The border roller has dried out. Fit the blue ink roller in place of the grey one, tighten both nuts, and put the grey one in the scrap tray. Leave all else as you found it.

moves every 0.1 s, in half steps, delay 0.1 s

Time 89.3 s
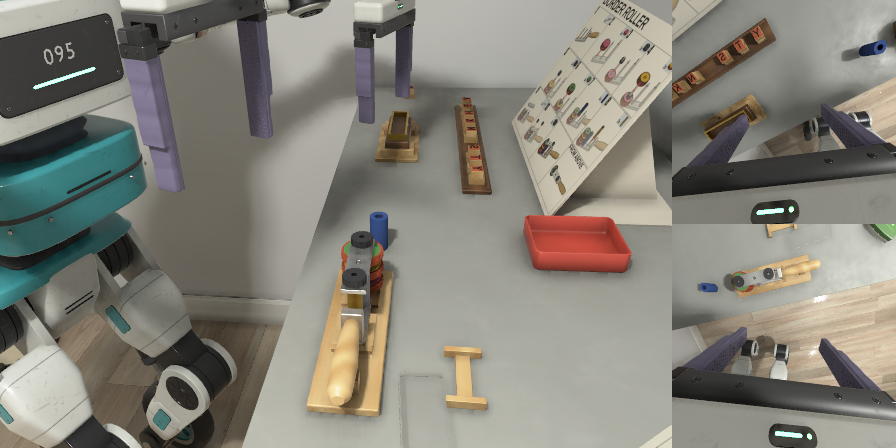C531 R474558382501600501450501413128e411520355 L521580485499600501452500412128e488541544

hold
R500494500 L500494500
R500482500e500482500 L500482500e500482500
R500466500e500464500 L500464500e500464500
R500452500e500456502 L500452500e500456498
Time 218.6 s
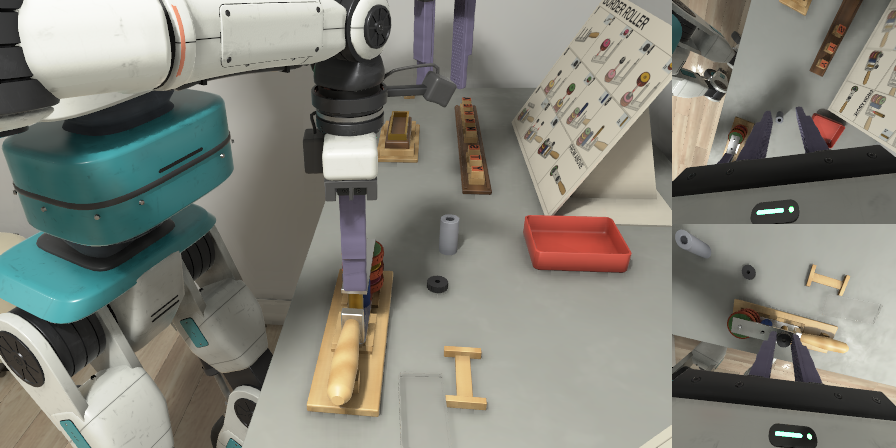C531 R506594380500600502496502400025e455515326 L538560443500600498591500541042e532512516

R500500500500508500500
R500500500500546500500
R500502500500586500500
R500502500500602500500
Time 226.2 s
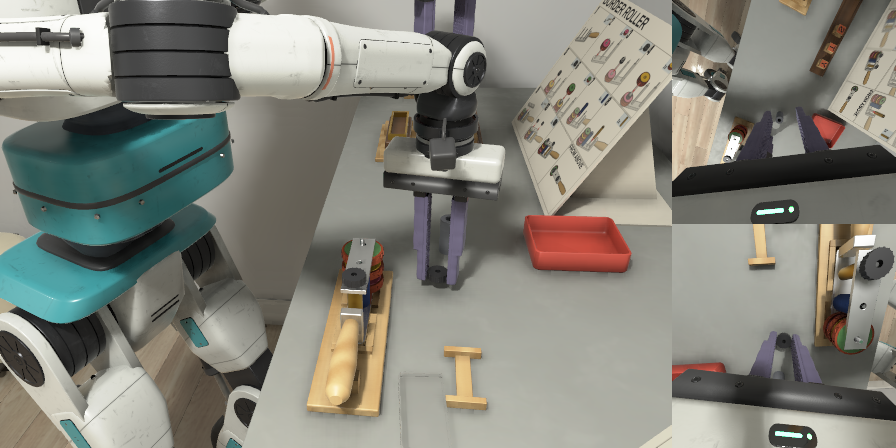C531 R532607401502600500402502521026e475523354 L538560443500600498591500541042e532512516

R494466499498406500500
R494466499498402500500
R496466499500402502500
R496466500500402502500
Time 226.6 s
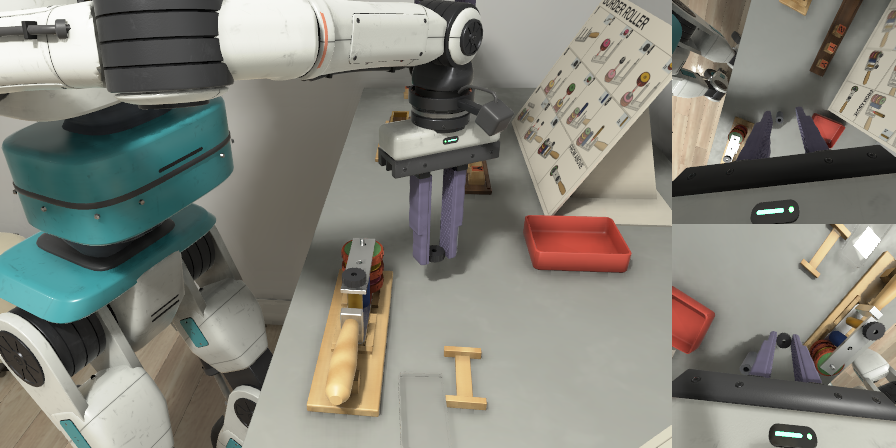C531 R531599401501600501413501450026e474520353 L538560443500600498591500541042e532512516

R496466500500402500500
R494464501500402500500
R494464501500402500500
R488466499498402500500e493482493
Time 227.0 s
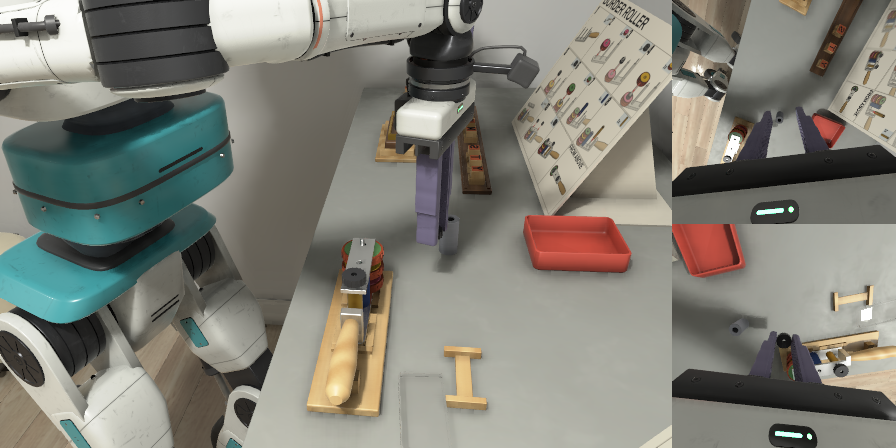C531 R530592401500600502471502404026e473518351 L538560443500600498591500541042e532512516

R466474498498406500500e487480479
R439484497500414500500
R423494495500428502500
R419502494500444502500
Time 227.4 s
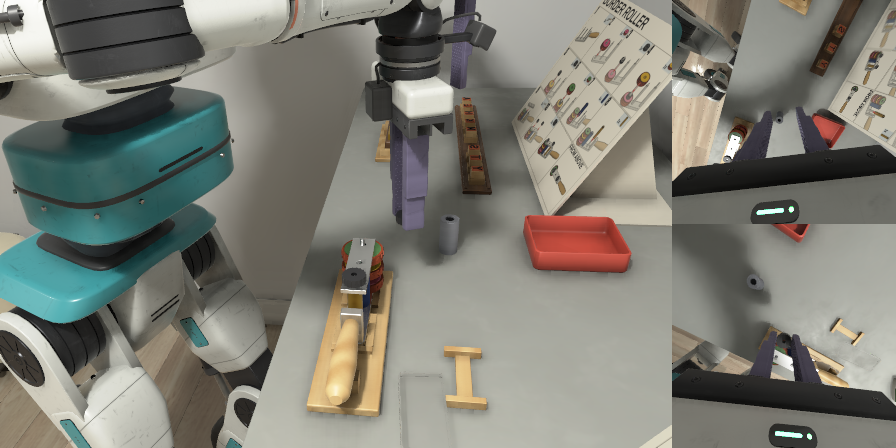C531 R518588401500600501534501406026e469515344 L538560443500600498591501541042e532512516

R439514497500466502500
R466522500500482502500
R484516500
hold
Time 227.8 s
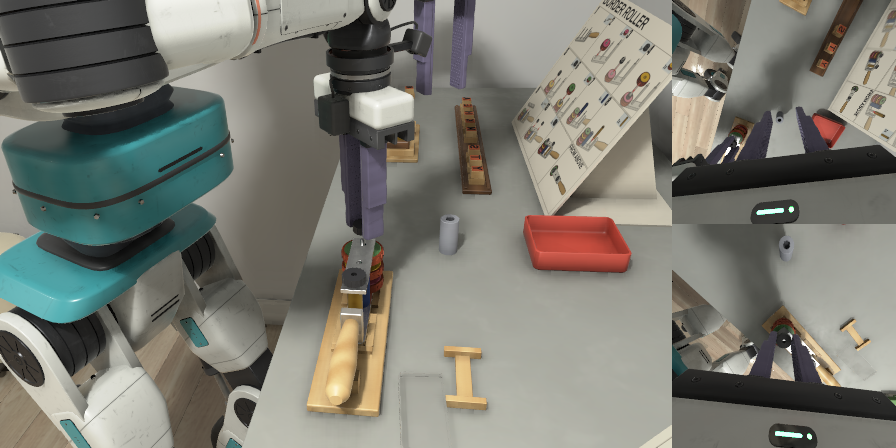C531 R509591401499600501551501414026e466517339 L538561443500600498591501541042e532512516

R500502500
hold
hold
hold
hold
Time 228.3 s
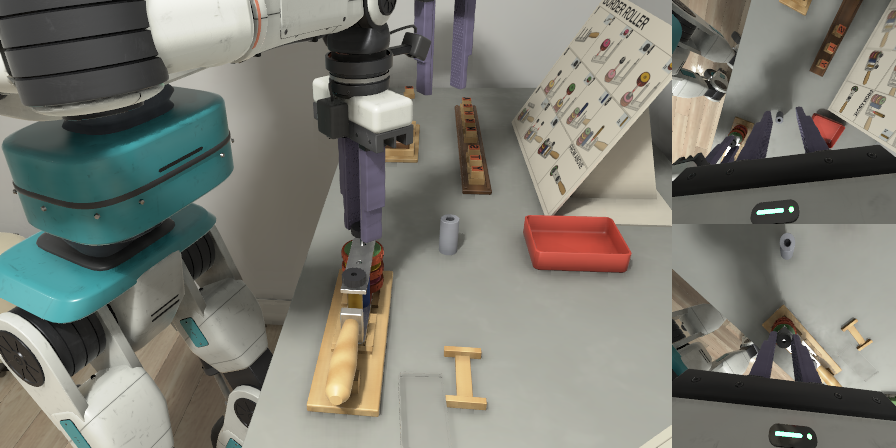C531 R509591401499600501550501414026e466517339 L538560443500600498591500541042e532512516

R500504500
R500506500
R500508500
R500508500
R500508500
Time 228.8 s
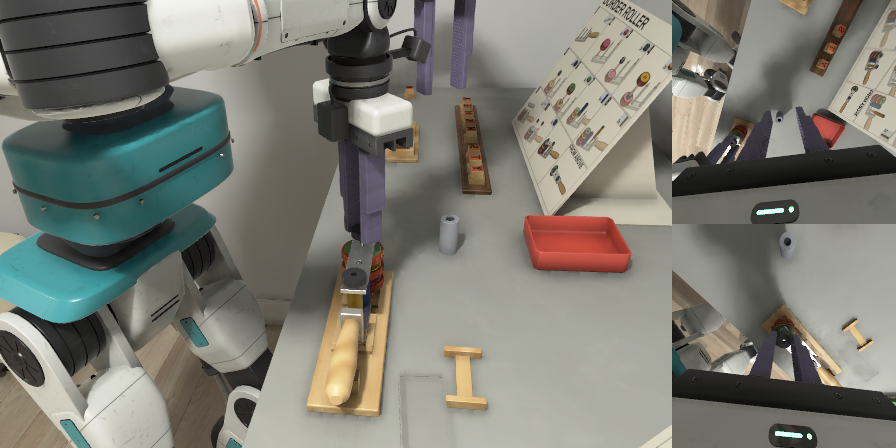C531 R509592401499600501550501413026e466517339 L538560443500600498591500541042e532512516

R500508500
R500508500
R500506500
hold
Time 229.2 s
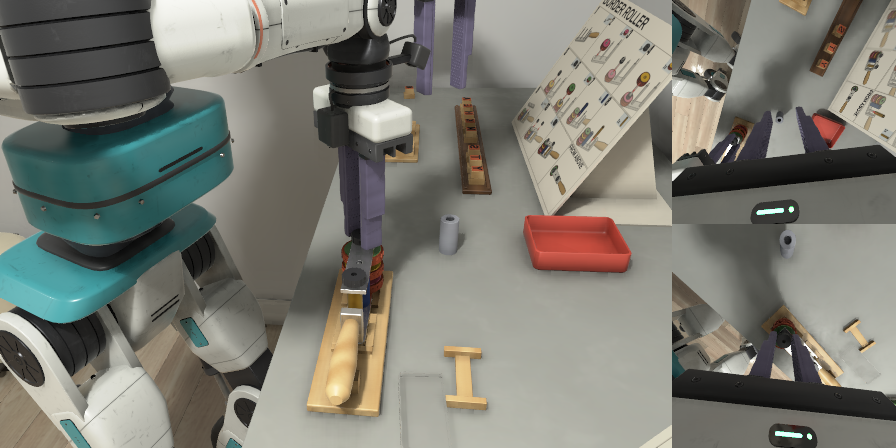C531 R509593401499600501550501414026e466518339 L537560443500600498591500541042e532512516

R500500500
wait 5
R500500500500548500500
R500500500500598500500
R500500500500616500500
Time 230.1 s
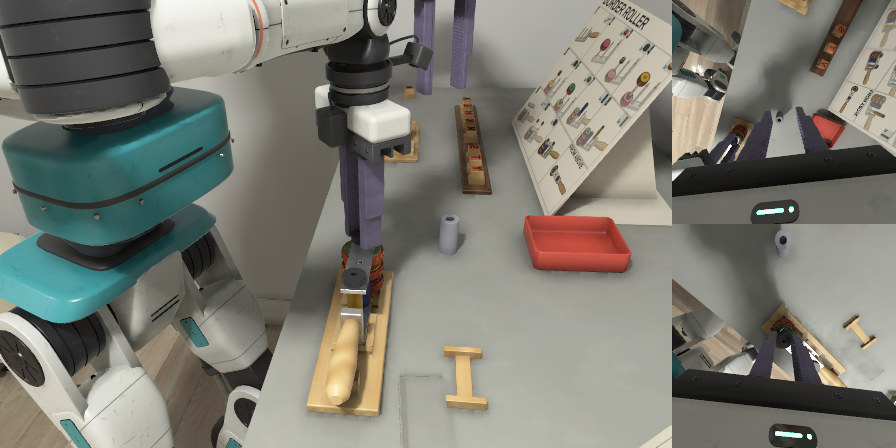C531 R509593400499600501537501407026e466518339 L538560443500600498591500541042e532512516

R498500500500616500500
R498500500500616500500e498484502
R498500500500616500500
R498500500500616502500
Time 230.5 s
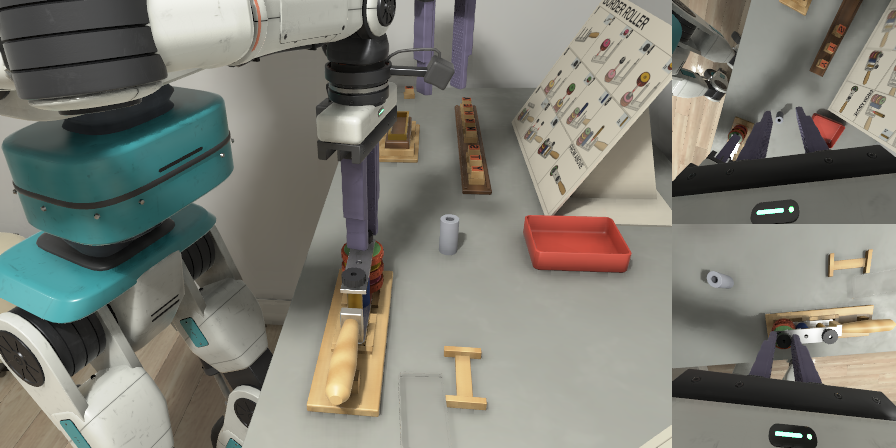C531 R509594400501600501452501412026e466515339 L538560443500600498591500541042e532512516

R500500500500616502500
R500500500500618500500
R500500500500618500500e496480502
R500500502500616500500
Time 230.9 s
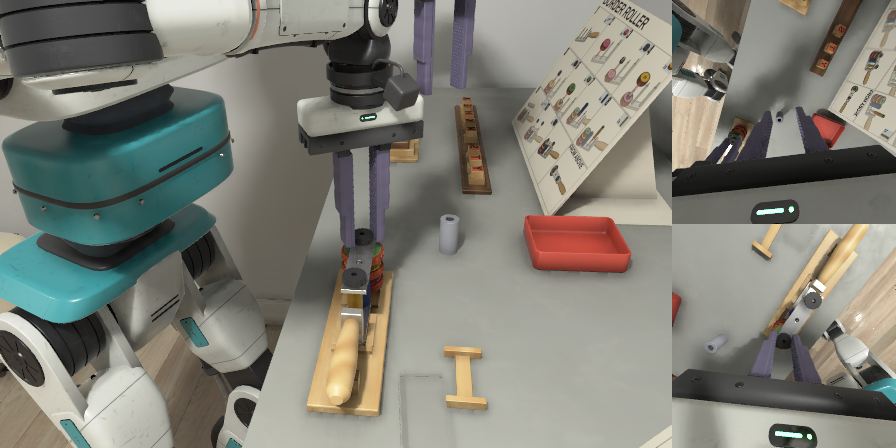C531 R509594399501600500400501493026e466512340 L538560443500600498591500541042e532512516

R500500502500616500500
R498500502500616498500
R500500502500618498500
R500500502500618500500
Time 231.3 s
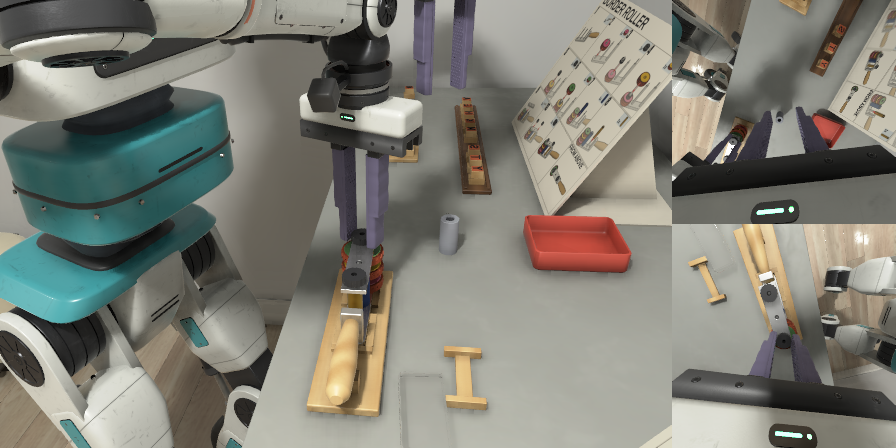C531 R508594400501600499431501573026e465508341 L538560443500600498591500541042e532512516

R502500502500616500500e497476508
R502500502500616500500
R500500502500618500500
R500500502500618498500
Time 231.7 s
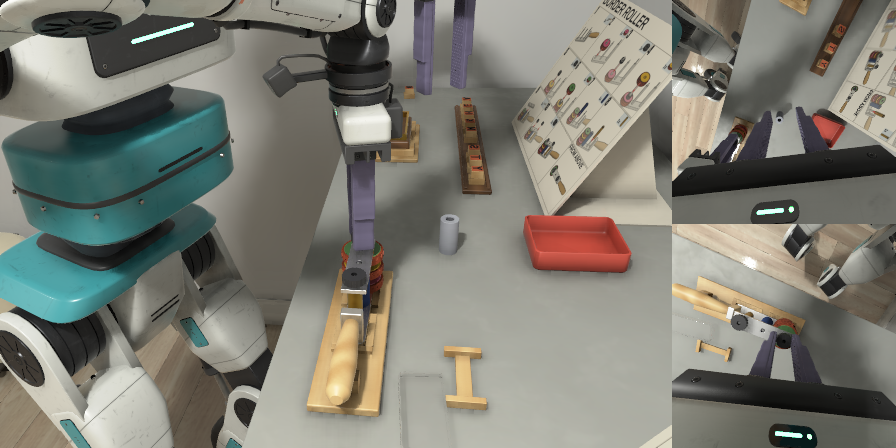C531 R508594400499600499513501599026e465503343 L537560443500600498591500541042e532512516

R500500502500616498500
R500500500500616500500e496468519
R502500500500616500500
R502500500500616500500
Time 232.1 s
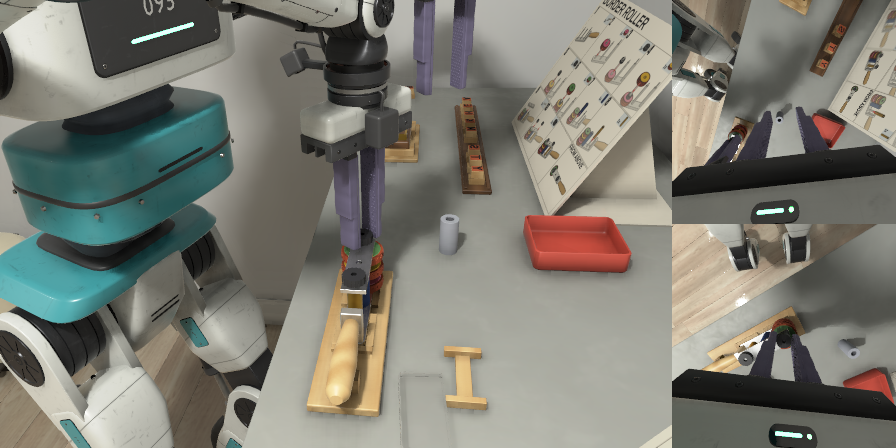C531 R508594401499600499585501552026e464497346 L538560443500600498591500541042e532512516

R502500500500610500515
R502500500500570500508
hold
hold
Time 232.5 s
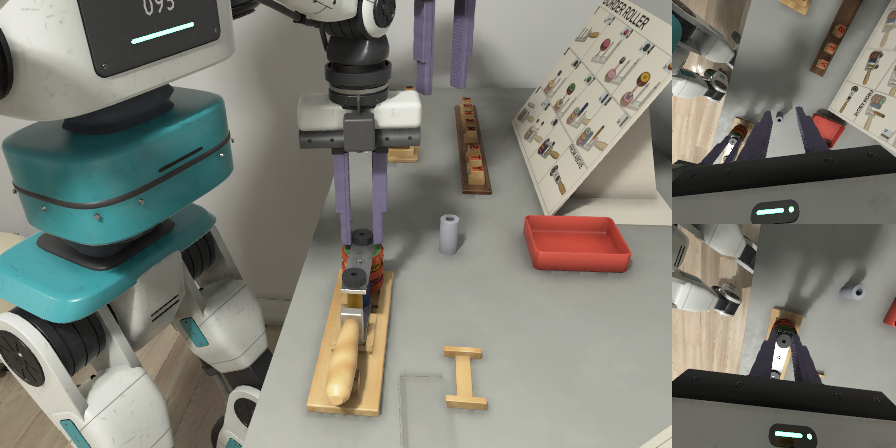C531 R509594401499600500600501491026e464494349 L538560443500600498591500541042e532512516

hold
hold
R498500500500492500500
R498498498500450500500
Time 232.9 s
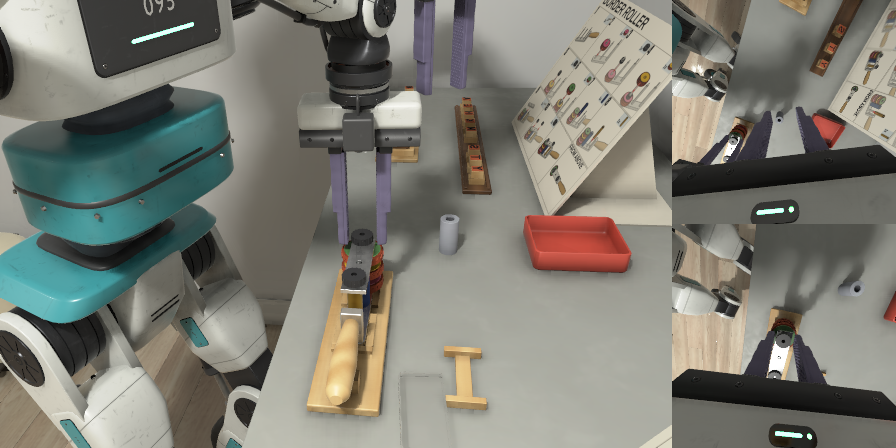C531 R509594401499600500600501492034e464494349 L538560443500600498591500541042e532512516

R500496498500406500500
R500498498500386500500
R500500500500382500500
R500502500500382500500
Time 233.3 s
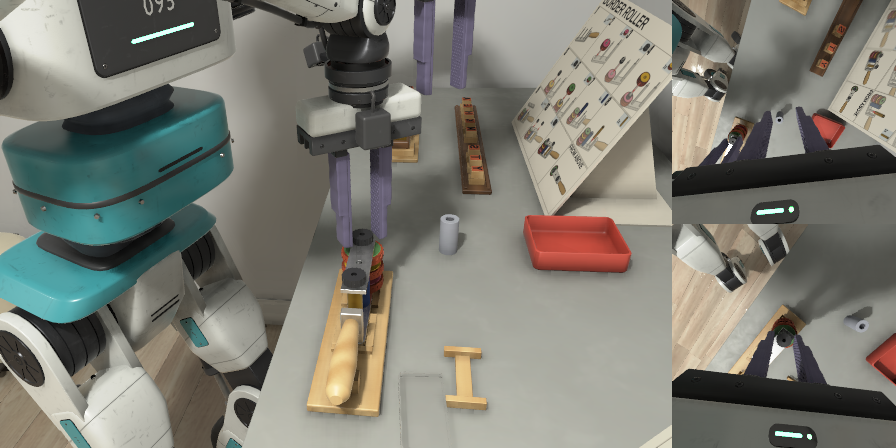C531 R508593401499600499588501548034e464498345 L538560443500600498591500541042e532512516

R500502500500384500500
R500500500500384500500
R500500500500382500500e501518490
R500500500500382498500
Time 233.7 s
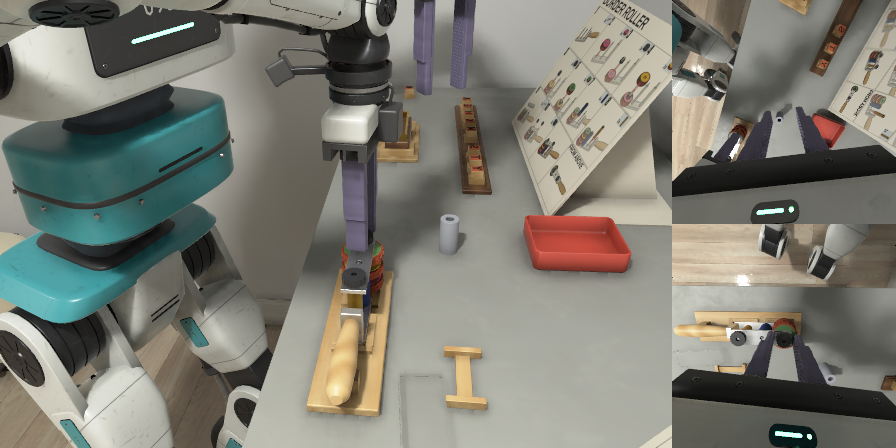C531 R508593400500600499506501600034e465505342 L538560443500600498591500541042e532512516

R500500500500382500500
R500500500500382500500
R500500500500382500500
R500500500500382500500
